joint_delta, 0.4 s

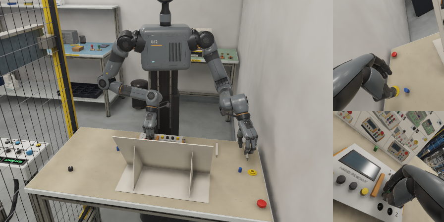R joints -10 34 -61 121 -22 -85 85, 316 -99 60, -13 3 -99, 93 -34 -13, 5, tips 17 35 123, 24 54 125, 6 58 124, -14 43 56. L joints 9 25 -11 97 8 -68 33, 595 327 140, 0 0 -100, -97 -26 0, 35, tips 17 -21 123, 26 -72 125, 6 -72 125, -13 -40 66. Torso joints 815. Camera 1590 -121 863, -89 7 -45, 8 100 0

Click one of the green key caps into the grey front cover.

R493504484489451517526495t503523491i499489495m500488494r500500500 L500500500500500500500499t500500500i500500500m500501500r500500500
